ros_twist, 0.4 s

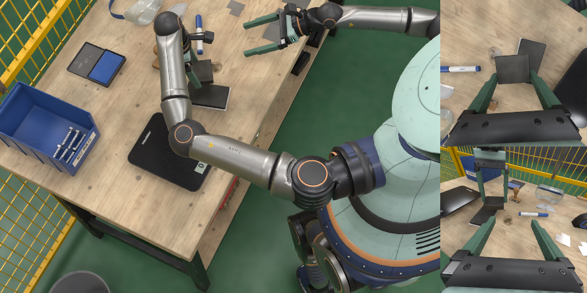R 543 203 112, 29 87 -40, 95 -31 0, 80. L 518 367 70, -4 -20 -98, -98 20 0, 70. Camera -310 489 1391, 41 -8 -91, -31 -95 -6

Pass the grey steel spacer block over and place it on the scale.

right_twist: {linear: {x: 0.000, y: 0.000, z: 0.000}, angular: {x: 0.00, y: 0.00, z: 0.00}}
right_gripper: {position: 0.080}
left_twist: {linear: {x: -0.188, y: 0.149, z: 0.009}, angular: {x: 0.01, y: -0.02, z: 0.33}}
left_gripper: {position: 0.060}
